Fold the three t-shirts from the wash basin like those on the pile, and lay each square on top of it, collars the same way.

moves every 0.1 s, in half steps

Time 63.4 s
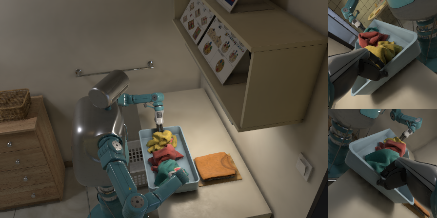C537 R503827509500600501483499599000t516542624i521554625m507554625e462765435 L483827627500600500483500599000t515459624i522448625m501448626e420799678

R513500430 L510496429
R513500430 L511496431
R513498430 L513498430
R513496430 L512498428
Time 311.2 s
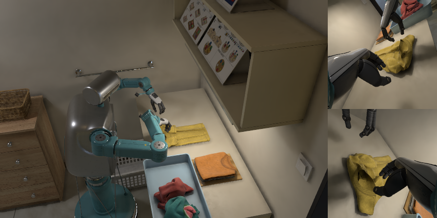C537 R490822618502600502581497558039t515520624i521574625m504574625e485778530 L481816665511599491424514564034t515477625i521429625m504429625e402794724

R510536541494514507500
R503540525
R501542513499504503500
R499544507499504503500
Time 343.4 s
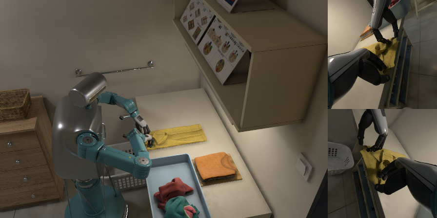C537 R463841601503600503564496577021t515530624i521565625m504567625e463787509 L454841636503600498417504555023t515471624i521436625m504431625e392815708

Rt500503499i500497499m500499500 Lt500496499i500502500m500502500
Rt501508498i500494499m500497499 Lt500499500i500500501
Rt501515496i500490498m500496498 Li500501500m500501500
Rt501512497 Lt500495499i500504499m500503499
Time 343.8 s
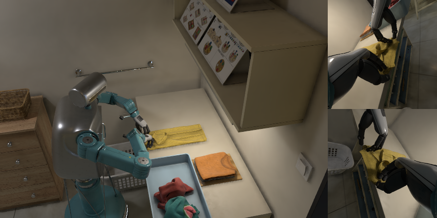C537 R463841601503600503564496577006t516539621i521557624m504563624e463787509 L454841636503600498417504555020t515470624i521437626m504433625e392815708

Rt500508498m500497499 Lt500499500i500503499m500502500
Rt500504499i500496499m500497500 Lt500498500i500502500m500505500
Rt500504499m500497500
Rt500504499i499496499 Lm500501500
Rm500497500 Lt500493498i500505499m500502499
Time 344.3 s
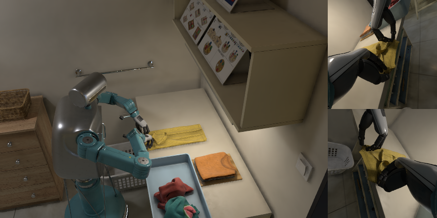C537 R463841601503600503564496577000t516544621i521553623m504560624e463787509 L454841636503600498417504555014t515467624i521440625m504437625e392815708

Rt500501500i500499500m500499500 Lt501487496i499509497m500503498
Rt500503499i500497499m500498499 Lt501486496i499509497m500504498
Rt501504499i500496499
Rt501505499m500498500 Lm500503500
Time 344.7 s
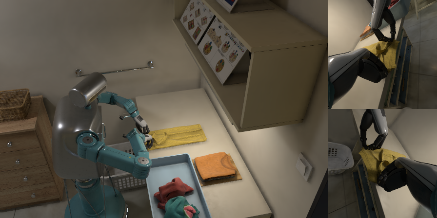C537 R463841601503600503564496577000t516544621i521553623m504558623e463787509 L454841636503600498417504555000t516457621i520447623m504440624e392815708

Ri500496499 Lt501496499i500504499
Rt501505498i500495498m500498500 Lt501495499m500502500
Rt501505498 Lt501495498i500505498m500502499
Rt501506498i499494498m500498500 Lt501494498i500505498m500503499
Li500506498
hold
Ri500494498m500498499
Lt501494498
Rt501507498
Ri499494498 Lm500502500
Li499506498
Rt501507497i499493497 Lt501493497m500503499
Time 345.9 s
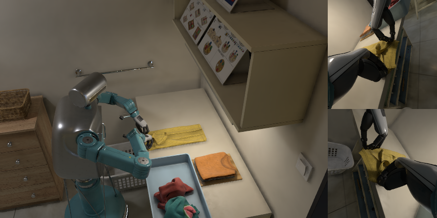C537 R463841601503600503564496577000t515546622i520552624m504555623e463787509 L454841636503600498417504555000t516455622i521448624m504443624e392815708

Rm501498500
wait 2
R500498500 L500498500
R503490501 L503490501
R503482501 L505480502
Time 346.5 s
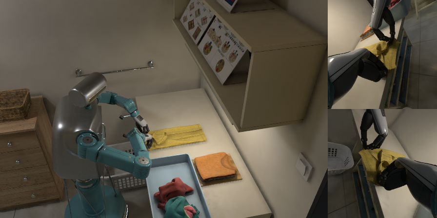C537 R463839601503600503564496577000t515546622i520552624m505554624e463786509 L454840636503600498417504555000t516455621i521448624m504444624e393814708

R503478501 L507474501
R503476503 L507472501
R506474504 L510470503
R509472505 L512470504
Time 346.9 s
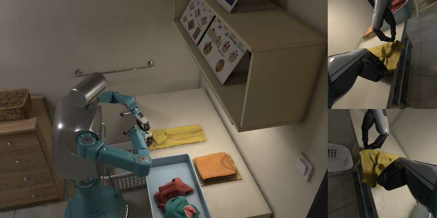C537 R464835602503600503564496577000t515546621i520552624m505553624e464783510 L456835637503600498417504555000t515455621i521448624m504444624e396813708

R500502500t500494503i501502502m499501502 L500502500
Rt500497503i501499502m499498502
hold
Rt501501500i500497499m500499500
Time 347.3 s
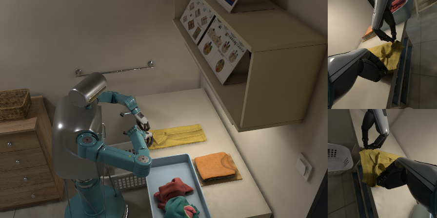C537 R464835602503600503564496577000t514542625i521553626m504552626e464784510 L456835636503600498417504555000t515455621i521448624m504444624e396813708

Rt501509497i499492497m500496498
Rt502513495i499490496m501495497
Rt502516494i499489495m501494497
Rt502512495i499492496m500497498 Lt501496498i500504498m500501500
Rt501499499i500503499m500506500 Lt500505501i500496500m500495501
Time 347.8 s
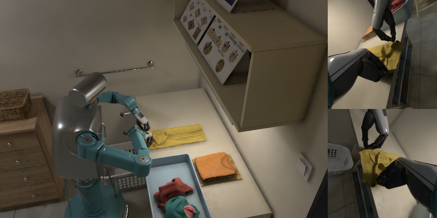C537 R464835602503600503564496577000t514545623i522550625m504550625e464784510 L456835637503600498417504555000t515455621i521448624m504444624e396813708

Rt501485501i500514501m500516502 Lt500517503i500486502m500489502
Rt501479501i500516501m500514501 Lt500520503i500484501m500487501
Ri499515500m500513500 Li500487501
Rt500490500
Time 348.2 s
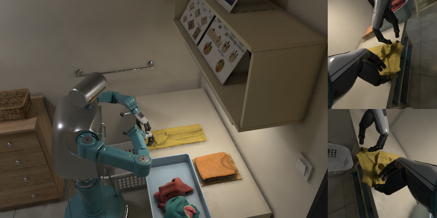C537 R464835602503600503564496577026t515526624i521567625m504567625e464784510 L456835637503600498417504555027t515474624i521432625m504431625e396813708

Rm500504500
Ri500501500
hold
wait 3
R500494500e495510498 L500494500
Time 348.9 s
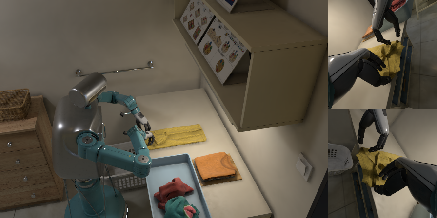C537 R464835602503600503564496577030t515524624i521569625m504569625e464784510 L456835637503600498417504555030t515476624i521431625m504431625e396813708

R498478501e481528497 L498480501e497484497
R497462499e471532497 L497462499e493470494
R497450499501500497500e465524499 L497450499499500498500e493460492
R500448500e465516503 L500446500e494456491
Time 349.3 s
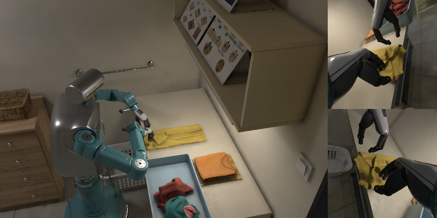C537 R464828602503600503564496577030t515524624i521569625m504569625e459789509 L455828636504600498417504556030t515476624i521431625m504431625e395807707

R502454499e466512507 L503452501500500500500e494458491
R502464499498500501500e464510508 L502464499e493460492
R502480499e463514509 L500480500e486466493
Re473520507 L500494500
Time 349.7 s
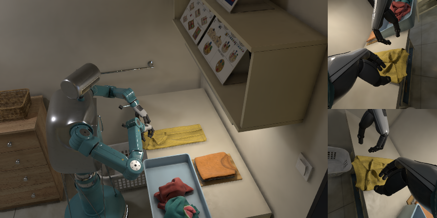C537 R464820602503600503563496577030t515524624i521569625m504569625e451791511 L456820636504600498417504556030t515476624i521431625m504431625e393799705

hold
hold
L500498500500500500500
hold
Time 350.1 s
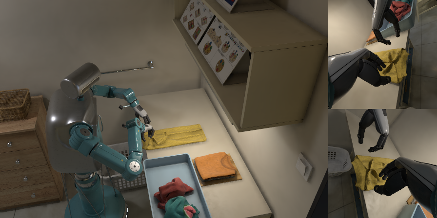C537 R464820602503600502564496577030t515524624i521569625m504569625e450793511 L456820636504600498417504556030t515476624i521431625m504431625e393798705

R498500501502502499500i500501500 L500500500m500499500
R493512499510506492500 L496512501496492489500
R485524495517512482500t500499500m500501500 L488526503488484477500t500501500i500499500
R480530493521514477500 L482532503486482471500
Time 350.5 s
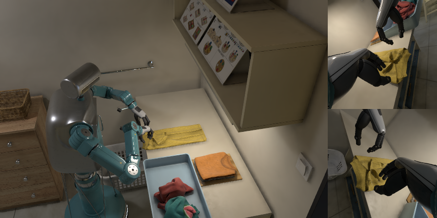C537 R462823601512599510567485573031t515524624i521570625m504570625e447796508 L454823637514599493414516549031t515476624i521430625m504430625e386800706

R480530493524514475500i500501500 L483532500487482468500i500499500m500499500
R482532492524514475500m500501500 L485532500487482468500t500501500
R481532495523516476500t500499500m500501500 L483532500485480469500t500501500i500499500
R481532495523516476500 L483534500485480469500
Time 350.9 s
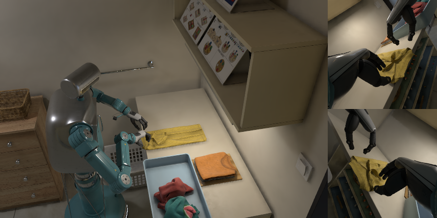C537 R459829601530592524570462560033t515523624i521571625m504571625e435807502 L452830636537592487414539534033t515477624i521429625m504429625e367806705

R485532495523514476500 L485532500488482470500
R491530495517510482500 L489530500491486478500
R495530498510506487500 L494530502497492486500
R500528500507504491500 L501528502498494490500
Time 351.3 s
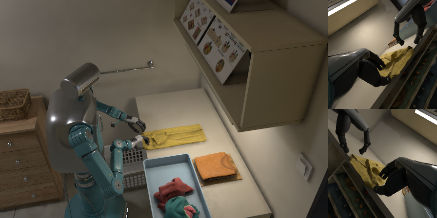C537 R458836600542585531568447551033t515523624i521571625m504571625e424813499 L451836637550585486418552525033t515477624i521429625m504429625e352811697

R502528499506504493500 L503528501497496493500
R502526499505504496500 L502526499497496493500
R503524501505504496500e487508501 L503524501497496493500
R501516502 L502516499
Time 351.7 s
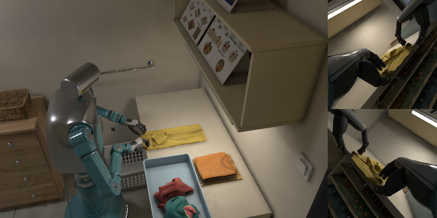C537 R458841600546582533567443547033t515523624i521571625m504571625e419816499 L451841637555582485421557521033t515477624i521429625m504429625e346815691

hold
hold
hold
R503502501 L503504501
R507510501 L507512501
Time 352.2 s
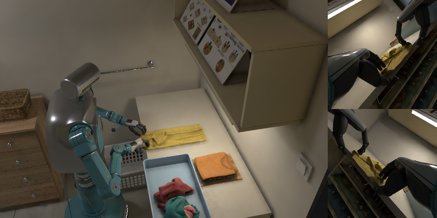C537 R459841601546582533567443547033t515523624i521571625m504571625e419816499 L452842637555582485421557521033t515477624i521429625m504429625e346815690

R509514501 L508514503
R504510500 L505510502
R500506500 L502504499
R500504500
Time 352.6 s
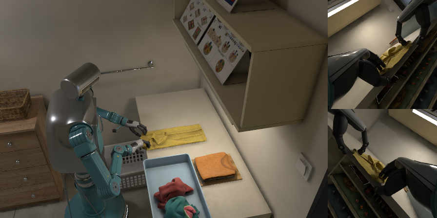C537 R459844601546582533567443547033t515523624i521571625m504571625e419816499 L453844637555582485421557521033t515477624i521429625m504429625e346816690

L500504500
R500502500
R500502500 L500504500
R500504500
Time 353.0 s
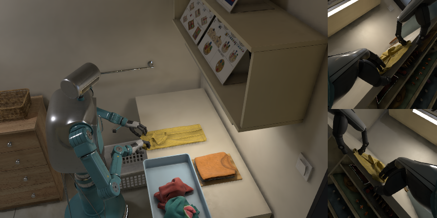C537 R459844601546582533567443547033t515523624i521571625m504571625e419816499 L453844637555582485421557521033t515477624i521429625m504429625e346816689

R498504501 L497502499
R494502500 L493502499
R491502499 L491504499
R488502498 L490504497
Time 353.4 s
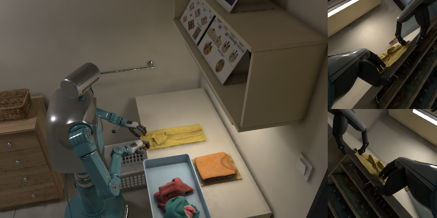C537 R458845601546582533567443547033t515523624i521571625m504571625e418817499 L451845637555582485421557521034t515477624i521429625m504428625e345816689

R488504498 L488504498
R488504498 L488502498
R490504497 L488502498
R490504497 L490504497
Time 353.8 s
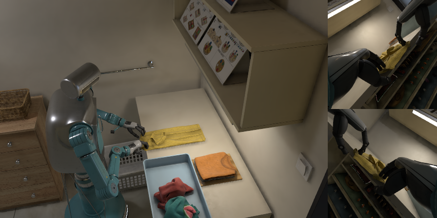C537 R456845600546582533567443547034t515523624i521571625m504572626e416817499 L449845636555582485421557521034t515477624i521429625m504428625e342816688

R492502497 L493502499
R495502498500500500500 L496502500m501502500
hold
Rm500498499
Rm500497499 Lm500503500
hold
Lm500504499
hold
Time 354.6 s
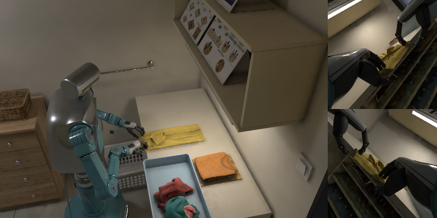C537 R455845600546582533567443547034t515523624i521571625m504573625e416817498 L448845636556582485421557521034t515477624i521429625m504428626e341815688

R498502501m500497499 L497502499
R496502500m500496499 L495502498
R493502499 L493502499
R491502499 L491502499m500504499
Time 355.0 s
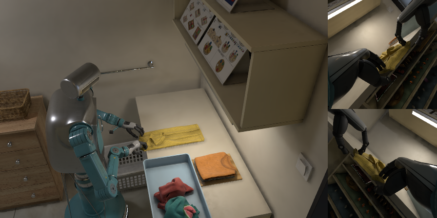C537 R454845600547582533567443547034t515523624i521571625m504572625e415818498 L447845636556582485421557521034t515477624i521429625m504428625e340815687

R493502499500500500500m501496500
L497502499
hold
L500502500
hold
Rt500502500i500498500m499496500 Lt500498500i500502500m500502500
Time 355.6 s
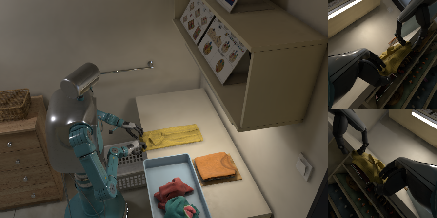C537 R453845600547582534567442547033t515523624i521571625m505571625e414818498 L446845636555582485421557521033t515477624i521429625m504431625e339815687

R503500501i500499500m499499500 L503500501t500497500m500500501
R505500502t501507499i500496499m500498499 L506498500t500492499i500504499m500501500
R508498503t500503500i500496500m500497500 L507496497t500496500i500504500m500503501
R508496503t500503501m500496501 L506496498i500502500m499500500
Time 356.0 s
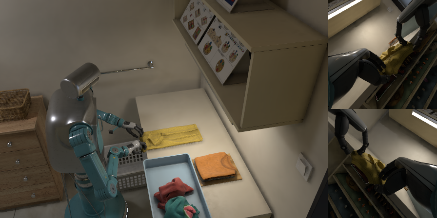C537 R454845600547582533567443547024t516527624i521567625m504566624e415818498 L447845635555582485421557521023t515472624i521433625m504434625e340815687

R506496504t499502501i500498501 L506496500t500494499i500504500m500502500
R506498504t500503500i500496500m500497501 L506498500t500497500i500503500m500503500
R506498504t500505500i500496500m500496501 L508498499t500497500i500504500
R506496504t500505500i500495500m500496501 L506498498t500498501i500503501m500503501
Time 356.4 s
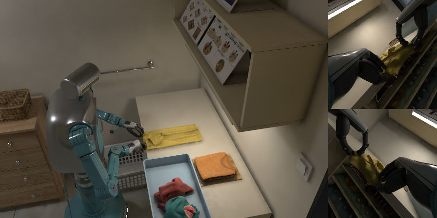C537 R455844601547582533567443547015t515531624i521563625m504560625e416818499 L448844635555582485421557521016t515468624i521437625m504437624e342816687

R504496505t500504500i500496500m500497501 L506498498i500504501m500503501
R504498505t500505500i500495500m500496500 L506496498t500496500i500505500m500503501
R506498504t500505500i500495500m500496500 L506496500t500495500i500507500m500504501
R506498504t500505500i500495500m500496500 L506498500t500495500i500507500m500504501
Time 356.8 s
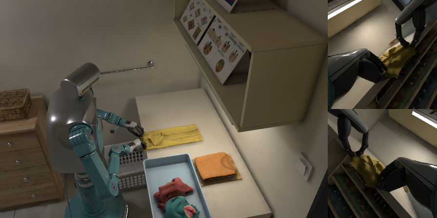C537 R456843601547582533567443547006t515536625i521558625m505555625e416818500 L449843635555582485421557521009t516465624i521442626m504441625e343816688

R503498503t500505500i500495500m500497501 Lt500495500i500506500m500505500
Rt500505500i500495500m500497501 L502500499t500495500i500507499m500505500
R502500499t500505500i500495500m500496501 Lt499495500i500507499m500505500
Rt500506499i500494499m500495500 Lt499494500i500506499m500505500
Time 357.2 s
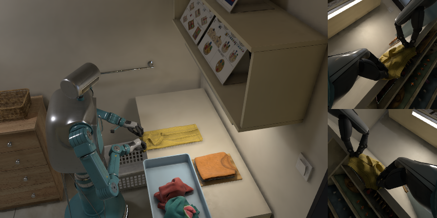C537 R456843602547582534567443547000t516540625i521552626m505551626e417818500 L450843635555582485421557521000t515460625i521449626m504448626e344816688

Rt499507500i500494499 Lt500494500m500505500
Rm500499499 Lt500493499m500506500
Rt500508497m500497498 Lt501491497i499506498m500503498
Rt501516494i499490496m500494497 Lt501483494i499511496m500506497
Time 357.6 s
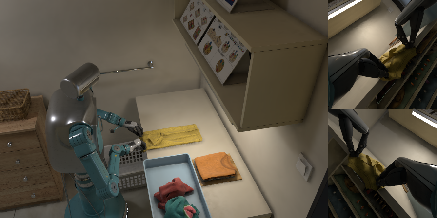C537 R456843602547582534567443547000t515540626i522550625m504549626e417818500 L450843635555582485421557521000t515460626i521450626m504450627e344816688

Rt502521492i498487495m500492497 L501504502t502478492i498514494m500508496
Rt502521493
hold
Rt503519493
Rt503519493
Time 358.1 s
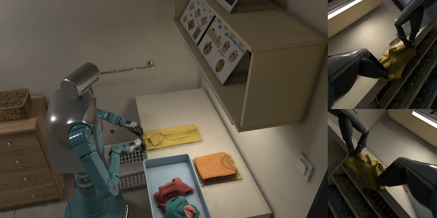C537 R456843602547582533567443547000t513544625i521549625m504545625e417818500 L450843635555582485421557521000t514459626i518451625m503451626e344816688

Ri498487494
hold
hold
hold
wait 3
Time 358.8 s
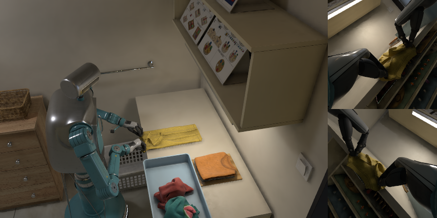C537 R456843602547582533567443547000t512544625i517551626m504545625e417818500 L450843635555582485421557521000t514459626i518451625m503451626e343816688

R493488499t505517494m501497498 L494488500t503479493i502512495m502506497
R486478497501500497500t504512496i503489496m500499499 L487476501499498498500t502486495i502508497m502503498
R482480492506502489500t504500499i504499499m500507501 L480476499497498486500t501499498i502497500m501495499
R478490489513502480500t503500500i503499500m500505501 L478484500494498474500i501497500m500498499
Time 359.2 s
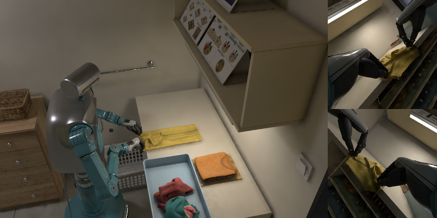C537 R454840601548581534566441547000t513544625i519551626m504545624e415818499 L448840635557581486421559520000t515459626i520451625m504450626e340815687

R478500487517502474500t502494499i501506500m500509501e462504481 L475494502492498469500t500505498i501490501m500493499
R478504487519502473500t501498500i500501500m500504501 L475502503491498467500t500502499i501497500m500496500
R476504488518502471500t501493499i500507500m500508500 L474506504494498468500t500507500i500493500m500493500
R473504487518502471500t501498500i500501500m500502500 L474508504494498468500t500504501i500498500m500497501
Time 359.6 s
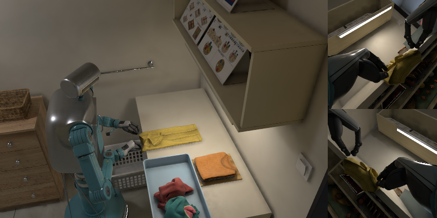C537 R450839599564564543553423536000t515539625i521555626m504554626e407819496 L443838635575564482438577515004t515462624i521444626m504443625e324816666

R478506487518502471500t500494500i500506500m500507500 L475508503494498468500t500508501i500492500m500493500
R480508489519502473500t500498500i500502499m500502500 L479512502494498468500t500503500i500497500m500498500
R486514493518502471500t500493500i500507500m500507500 L484516502491498467500t500507500i500493500m500493500
R493520492520502470500t500498500i500502500m500501500 L490522502490498465500t500501500i500499500m500499500e528518456
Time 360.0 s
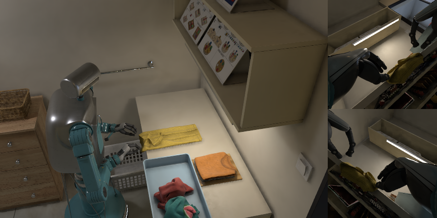C537 R446840596576543549536410524010t515534624i521559625m504560625e403821497 L439840636588544481457590510016t515469624i521438626m504438625e321816645

R496526495520502470500t500493500i500506500m500506500 L494526502492498464500t500506500i500494500m500494500
R499528496520502470500t500498500i500502500m500502500 L498528505492498464500t500502500i500499500m500498500e545528499
R499528496520502470500t500493500i500507500m500507500 L498528505492498464500t500507500i500493500m500493500e551530514
R500526494517502472500t500489500i500511500m500511500 L498526505493498466500t501511500i500489500m500489500e553528520
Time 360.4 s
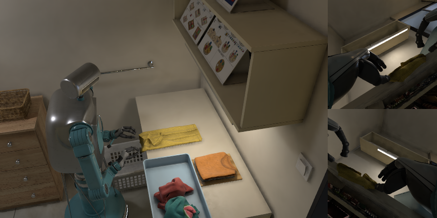C537 R446845595583518553515402509020t515529624i521564625m504564625e404824505 L438845637596518480482598504025t515473624i521433626m504433625e330822643

R499518496510502483500t500484500i500515500m500515500 L497516503496498480500t501516500i500484500m500485500
R499508498504500494500t500485500i500514500m500514500 L498506501
Lt500507500
L502500499500502500500i500498500
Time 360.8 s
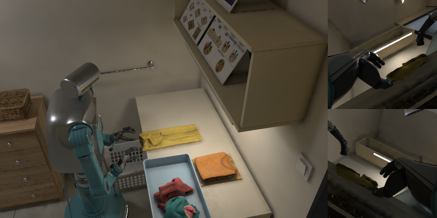C537 R445846595584508554507400504053t515513625i521581626m504581625e404825509 L437847637598509481491600502055t515488624i521418626m504418625e335824644

hold
hold
R509502505 L510504498
R519506510 L520508496e517510510
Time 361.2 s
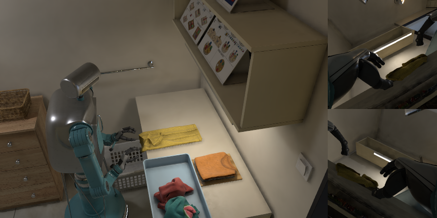C537 R446847595584509553507400505056t515511624i521582626m504582625e404826510 L438847637598509480491600502056t515489625i521418626m504418625e336824645

R522506513 L526510494
R520506513500502500500 L524508495498502501500e521510515
R520504513 L524504495
R523502514 L525500497500500500500e520506513
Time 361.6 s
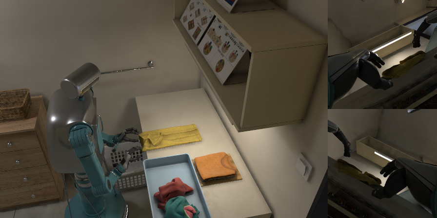C537 R450848597584509553507400505056t515511624i521582626m504582625e406826513 L443848636597509480491600501056t515489625i521418626m504418625e340826647

R523500514 L526500496
R520500513 L525502497e520506511
R512500508 L516502496
hold
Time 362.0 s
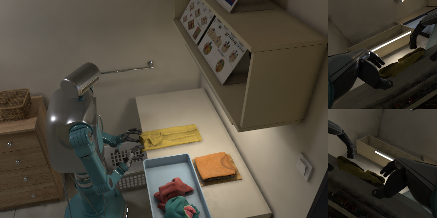C537 R454848600585509553507400505056t515511624i521582626m504582625e408826516 L448849635598509480491600502056t515489625i521418626m504418625e344827649

hold
R500500500
hold
Rt500503500i500499500m500499500 L500498500t500499500
R500498500t501507500i500496500m500498500 L500496500t500494500i500503500m500502500e497500510
